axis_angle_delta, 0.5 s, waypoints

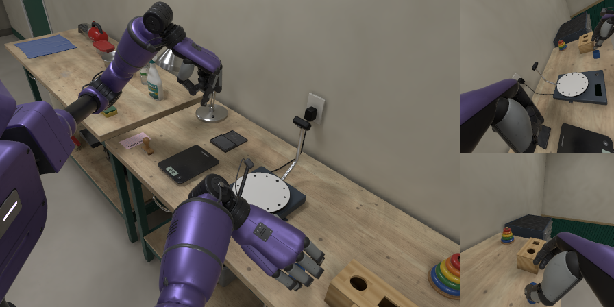R 886 166 142, 46 30 -84, 71 -69 14, 66, tips 26 36 218, 37 128 219, 7 128 220, -22 129 213, -48 133 191. L 546 730 302, 0 0 -100, -100 -1 0, 0, tips 37 -77 140, 30 -84 218, 10 -76 130, -17 -70 116, -39 -68 105. Camera 701 -480 993, -3 79 -61, 100 6 2

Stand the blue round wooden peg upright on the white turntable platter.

right position: 0.0 0.1 -3.6; gripper: 5.8; thumb: 0.0 0.6 -0.1; index: 0.0 -0.3 0.0; middle: 0.0 -0.4 0.0; ring: 0.0 -0.5 0.0; little: 0.0 -0.5 0.0
left position: 0.0 0.0 0.0; rotation: 0.17 -0.60 -0.78 0.1; thumb: 0.0 0.0 0.0; index: 0.0 0.0 0.1; middle: 0.0 0.0 0.0; ring: 0.0 0.0 0.0; little: 0.0 0.0 -0.1
